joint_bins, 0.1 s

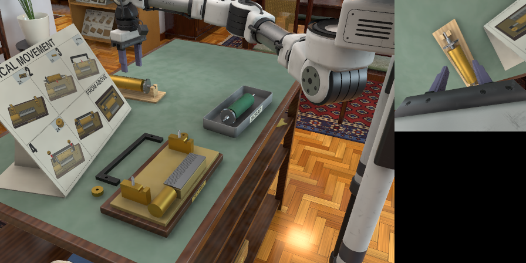R joints 44 95 -84 60 -87 98 -155, 872 -150 948, -1 1 -100, 14 99 1, 56. Torso joints 605. Base. Camera 172 767 1391, 38 -76 -52, -89 -45 0

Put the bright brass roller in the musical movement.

124 128 127 120 128 128 120 129 128 128 128 128
